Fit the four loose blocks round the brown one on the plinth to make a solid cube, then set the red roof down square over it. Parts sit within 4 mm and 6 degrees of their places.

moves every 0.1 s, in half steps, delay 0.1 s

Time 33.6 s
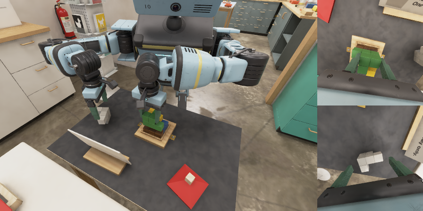C542 R439610363500600500499500400105e380567412 L493605346500600500410500544054e569551352

L499518503
L498514501
L500512500
L500510500
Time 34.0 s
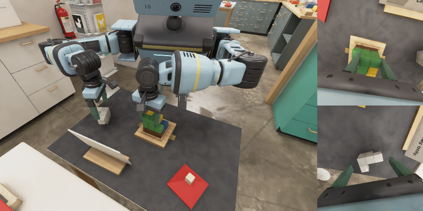C542 R439610363500600500499500400105e381567412 L492608346500600500410500544054e569553352

L500508500
hold
hold
L500500500
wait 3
L500500500500500500515
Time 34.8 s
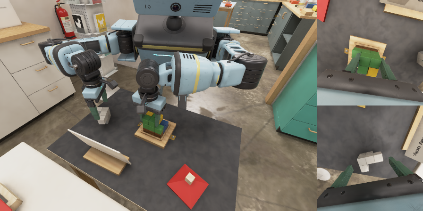C542 R439610364500600500499500400105e380567412 L492610346500600500410500544054e569554352

L500500500500500500513
hold
hold
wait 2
L500494500
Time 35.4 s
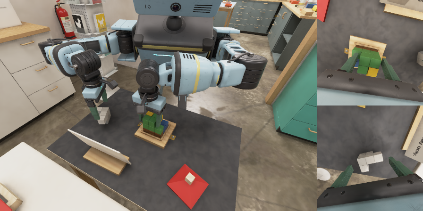C542 R439610364500600500499500400105e380567412 L493610346500600500410500544067e569554352

L501482497
L507456489
R500502500 L514434475500504500500
R502510499 L531426447500510500500
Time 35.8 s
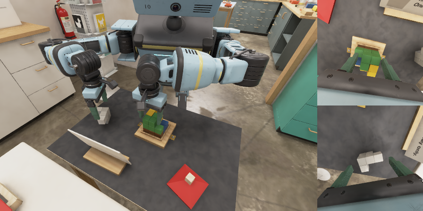C542 R439610363500600500499500400105e380567412 L493603344500600500410500544067e570552352

R502520499 L552436418500516500490
R502536499 L568458397500518500500
R500548500500500500490 L574480391500520500484
R498542501 L575494388500520500500
